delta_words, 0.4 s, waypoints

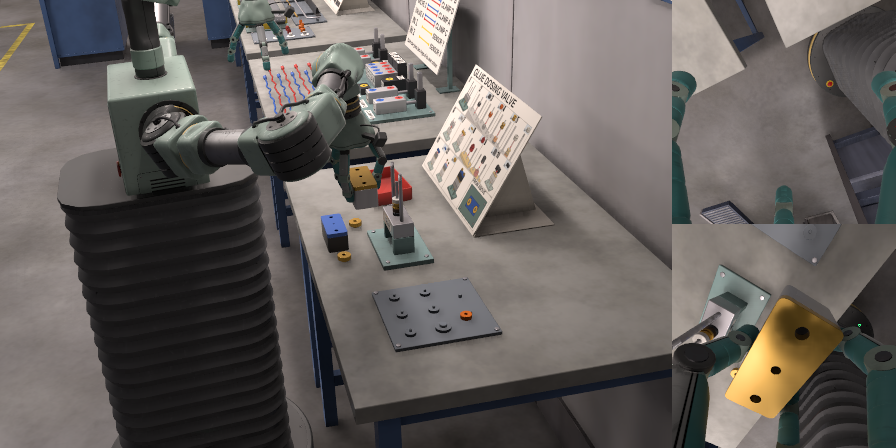R -3 651 1441, 10 99 2, -98 11 -17, 57, tips 0 -32 151, 31 24 150, -30 24 150. L -232 540 2025, 0 100 0, 25 0 -97, 142, tips 0 82 147, 71 -41 147, -71 -41 147. Base. Camera 864, -3 45 89, 100 7 0

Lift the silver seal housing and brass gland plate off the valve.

R left 9 down 119 near 14 tipaway 0 close 15t500525492i494484497m505484497 B500500500
